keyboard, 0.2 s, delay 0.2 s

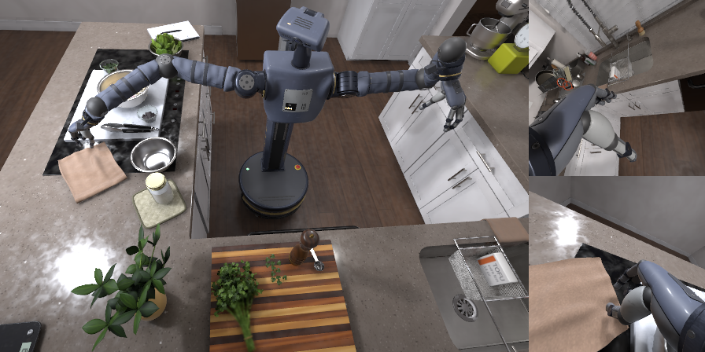R -699 904 688, -7 98 -21, -99 -5 11, 16, tips 15 25 124, 16 69 125, 7 43 74, -10 40 65, -22 39 59. L 665 620 666, 0 100 0, -50 0 87, 96, tips 15 12 123, 21 -106 124, 4 -106 125, -13 -107 122, -28 -104 102. Camera 965, 6 85 53, 100 -7 0

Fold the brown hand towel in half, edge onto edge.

R> a12 f1 s3 k4 e12 j2 z3
